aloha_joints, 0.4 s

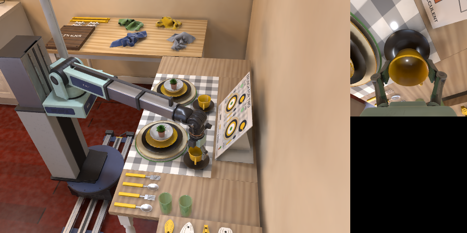R joints 22 89 164 164 0 -89 -81, 780 -297 71, 0 0 -100, 86 -51 0, 75. Torso joints 599. Camera 855 -1214 1181, -13 72 -68, 99 14 -4
[0.385, 1.558, 0.164, 0.164, -0.003, -1.556, -1.418, 0.78, 0.599]

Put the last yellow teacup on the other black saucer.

[0.383, 1.532, 0.163, 0.164, 0.005, -1.533, -1.416, 0.96, 0.599]
